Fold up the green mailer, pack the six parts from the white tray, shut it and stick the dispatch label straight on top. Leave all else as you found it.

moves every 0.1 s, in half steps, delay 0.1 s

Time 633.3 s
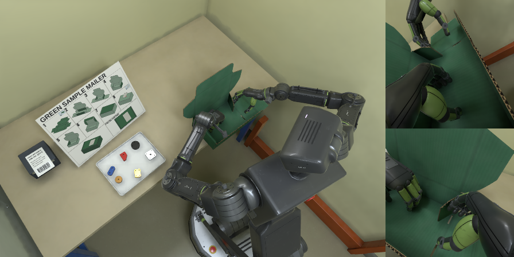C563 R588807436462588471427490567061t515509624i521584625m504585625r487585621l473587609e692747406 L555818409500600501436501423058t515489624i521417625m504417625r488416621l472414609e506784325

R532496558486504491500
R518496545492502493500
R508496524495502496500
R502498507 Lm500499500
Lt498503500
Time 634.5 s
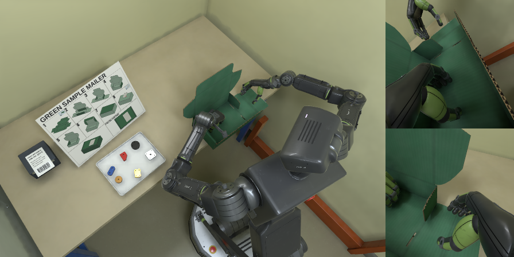C563 R597806449466586463429503571060t515509624i521584625m504584626r487585621l473587609e691746407 L555818409500600501436501423058t515489624i521417625m504417625r488416621l472414609e506784325

hold
hold
R519492494512506502500
R542484490523512506500 Li500501500
R552482487529514508500
R550482486530514507500 Lt497505500
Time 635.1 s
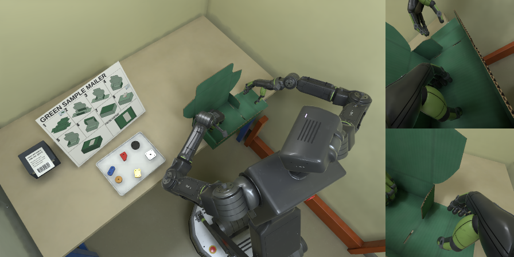C563 R602805449463588472433495574060t515509624i521584625m504584626r487585621l473587609e696743404 L555818409500600500436500423057t515489625i521417625m504417625r488416621l472414609e506783326

R538486488523512506500
R521492489517508506500 Lt498505499m500499501
R515496488514508503500
R515494488514506503500
R512494485513504505500
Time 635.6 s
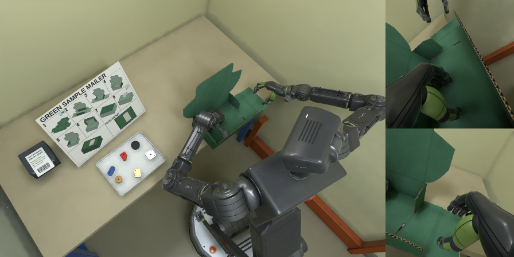C563 R612802447456590495442475577060t515509624i521584625m504584626r487585621l473587609e706735395 L556818409500600501436501423058t515490624i521417625m504417625r488416621l472414609e506784325

R505498485511504504500
R505500487510504502500
R503498486510502502500
R501498485509502503500 Li500501501
R501500485509504503500 Lt498505501
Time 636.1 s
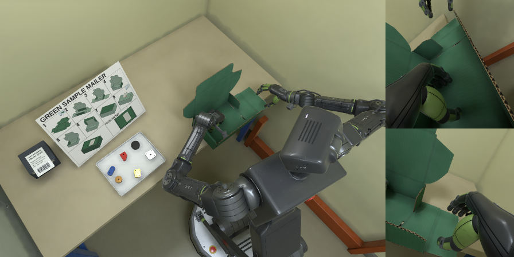C563 R615801444453588507445465576060t515509624i521584625m504584626r487585621l473587609e710735389 L556818409500600501436501423058t515490624i521417625m504417625r488416621l472414609e506784325

R505500485511504504500
R510498474519506507500
R511500464525510507500e519574402
R506502455526510505500e506580396 Li501500500
R488504451523508506500e492582399
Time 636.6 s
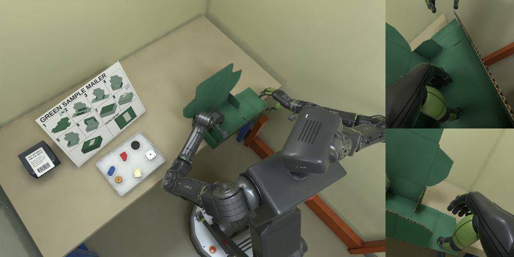C563 R617801438449583523452451573060t515509624i521584625m504584626r487585621l473587609e715747374 L556818409500600501436501423057t515489625i521417626m504417626r488416621l472414609e506784325

R472506456515504505500e485562435
R461506467e486536480
R462502499501496498500e489514526
R465498532499490497500e487500559 Li500500499m501499500
R458496546498486499500e483494577
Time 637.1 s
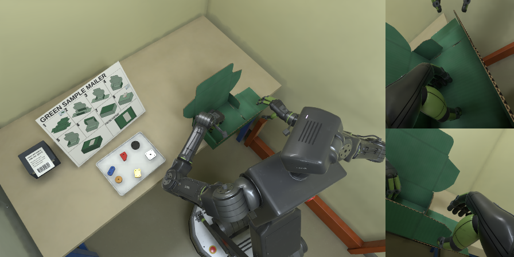C563 R611802429447578534456441567060t515509624i521584625m504584626r487585621l473587609e712761362 L555818409500600501436501423057t515489625i521417626m504416626r488416621l472414609e506784325

R447496545499486502500e475496580 Lt499507499
R440494531499488502500t500501500e469502572
R434494516497488503500
R432494499493484506500t501502500 Lt499506500
R435494485491482507500t501503500 Li500500501
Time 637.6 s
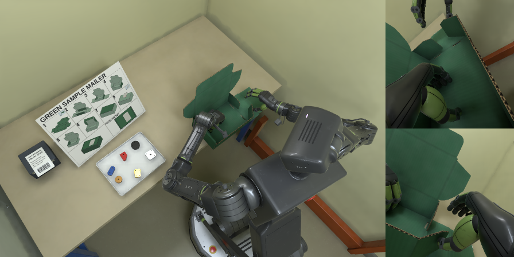C563 R596801438442578525448441562061t514508624i521584625m504584626r487585621l473587609e704761382 L556818409500600501436501423058t515490624i521417625m504417625r488416621l472414609e506784325

R445496476485482501500 Lt499506501
R456498473477482492500t502503500
R469502474473482486500 Lm500499501
R477506475472484483500e479444558
R482508472472486483500
